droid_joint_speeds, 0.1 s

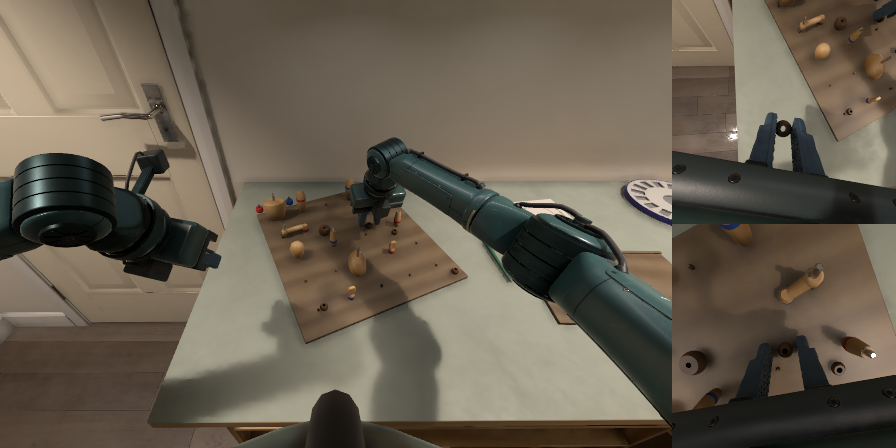R joints 71 7 -70 45 58 -73 22, 662 -81 32, 28 7 -96, 23 -97 0, 28. L joints 71 62 -66 137 64 -84 56, 412 193 172, 48 -13 -87, -26 -97 0, 17. Torso joints 365. Base. Head 0 41. Camera 113 0 501, 75 0 -66, 0 -100 0

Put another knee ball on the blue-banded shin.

[-0.02, 0.01, 0.00, 0.01, 0.00, 0.01, 0.01, 0.74, 0.01, 0.01, 0.01, 0.02, 0.02, -0.01, 0.01, 1.00, 0.000, 0.000, 0.000, 0.00, 0.00, 0.00]
